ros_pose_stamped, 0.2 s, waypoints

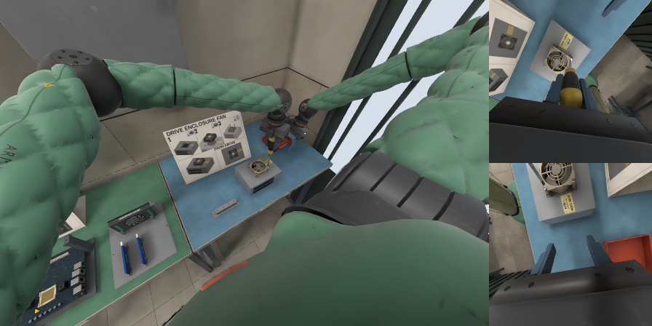R 484 -628 163, 5 42 -91, 100 -9 1, 60. L 462 -479 268, 0 0 -100, -96 -26 0, 29. Base. Head -38 50. Camera 122 -61 779, 50 -39 -77, -62 -79 0
right_pose: {position: {x: 0.4845, y: -0.6283, z: 0.1627}, orientation: {x: -0.722, y: -0.658, z: -0.162, w: 0.143}}
right_gripper: {position: 0.0597}
left_pose: {position: {x: 0.4619, y: -0.4787, z: 0.2679}, orientation: {x: 0.795, y: -0.607, z: 0.002, w: 0.001}}
left_gripper: {position: 0.0289}
base: {forward: 0.0000, left: 0.0000, turn_left: 0.000}
head: {pan: -0.664, tilt: 0.871}

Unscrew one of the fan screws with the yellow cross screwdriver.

right_pose: {position: {x: 0.4845, y: -0.6282, z: 0.1626}, orientation: {x: -0.722, y: -0.658, z: -0.162, w: 0.143}}
left_pose: {position: {x: 0.4589, y: -0.4785, z: 0.2646}, orientation: {x: 0.795, y: -0.607, z: 0.002, w: 0.001}}
left_gripper: {position: 0.0000}
base: {forward: 0.0001, left: 0.0001, turn_left: 0.000}
